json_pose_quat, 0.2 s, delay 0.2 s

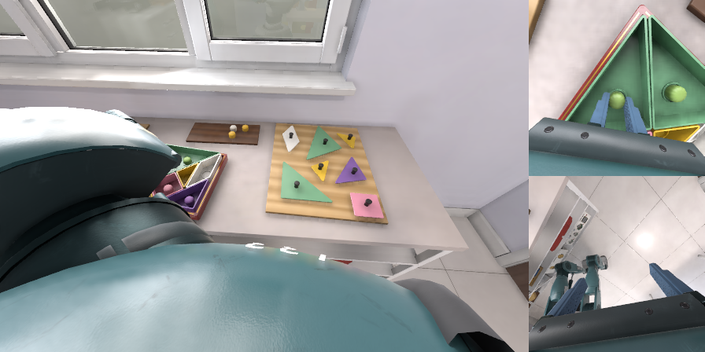R 287 -385 309, 0 0 -100, 0 -100 0, 110. L 187 609 37, 10 14 -98, 80 -60 0, 26. Base. Head 40 50. Camera 88 49 524, 49 41 -77, 64 -77 0
{"right": {"position": [0.287, -0.385, 0.309], "rotation": [0.000, -1.000, 0.000, 0.000], "gripper": 0.110}, "left": {"position": [0.187, 0.609, 0.037], "rotation": [0.041, -0.892, -0.444, -0.078], "gripper": 0.026}, "base": [0.000, 0.000, 0.000], "head": [0.697, 0.872]}

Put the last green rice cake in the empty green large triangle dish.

{"right": {"position": [0.287, -0.385, 0.310]}, "left": {"position": [0.187, 0.609, 0.036], "gripper": 0.041}}
